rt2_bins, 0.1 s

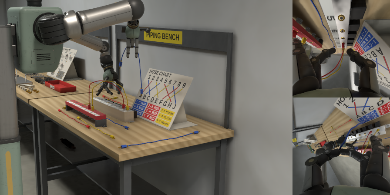R 618 208 421, 22 62 -75, -25 -71 -66, 0, tips 0 -12 129, 23 79 145, 0 3 131, -23 78 145. L 574 337 136, -3 -65 -76, 100 -5 0, 28, tips 0 24 145, 23 -100 131, 0 -22 146, -23 -100 131. Base. Camera -364 -1832 608, 46 86 -21, 88 -47 0

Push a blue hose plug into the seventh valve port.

0 120 142 125 128 128 126 254 128 128 128 128 128 128 128 128 128 128 128 128 128 128 128 128 128 128 197 128 128 128 128 128 128 128 128 128 128 128 128 128 128 128
